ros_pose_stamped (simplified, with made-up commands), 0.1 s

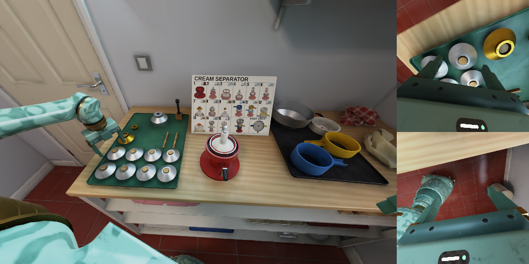R 400 -340 216, 0 0 -100, 37 -93 0, 110. L 353 532 61, 0 0 -100, 97 -26 0, 92. Base. Head 23 43. Camera 146 32 509, 67 28 -68, 39 -92 0
right_pose: {position: {x: 0.3995, y: -0.3403, z: 0.2161}, orientation: {x: 0.982, y: 0.187, z: -0.002, w: 0.001}}
right_gripper: {position: 0.1100}
left_pose: {position: {x: 0.3531, y: 0.5321, z: 0.0608}, orientation: {x: 0.793, y: 0.610, z: 0.001, w: 0.001}}
left_gripper: {position: 0.0918}
base: {forward: 0.0000, left: 0.0000, turn_left: 0.000}
head: {pan: 0.396, tilt: 0.751}

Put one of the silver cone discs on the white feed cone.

right_pose: {position: {x: 0.3996, y: -0.3403, z: 0.2161}, orientation: {x: 0.982, y: 0.187, z: -0.002, w: 0.001}}
left_pose: {position: {x: 0.3526, y: 0.5325, z: 0.0476}, orientation: {x: 0.795, y: 0.606, z: 0.000, w: 0.000}}
base: {forward: 0.0001, left: 0.0002, turn_left: -0.001}
